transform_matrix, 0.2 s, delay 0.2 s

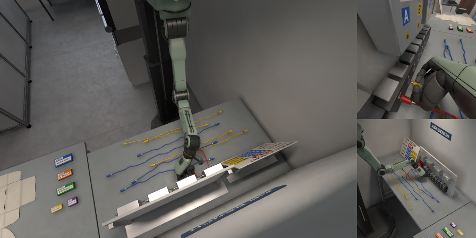R 662 -271 903, 48 13 -86, -11 -97 -21, 0, tips 23 44 128, 26 69 130, 8 54 76, -14 51 68. Base. Camera 796 -404 1968, -42 24 -87, 51 86 -1
matrix: 0.867 -0.115 0.485 0.662 -0.202 -0.971 0.131 -0.271 0.455 -0.212 -0.865 0.903; gripper: 0.000; thumb: 0.023 0.044 0.128; index: 0.026 0.069 0.130; middle: 0.008 0.054 0.076; ring: -0.014 0.051 0.068
base: 0.000 0.000 0.000

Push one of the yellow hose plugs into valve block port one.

matrix: 0.866 -0.114 0.486 0.673 -0.201 -0.971 0.130 -0.272 0.457 -0.210 -0.864 0.904; thumb: 0.026 0.065 0.115; index: 0.028 0.049 0.118; ring: -0.014 0.051 0.067
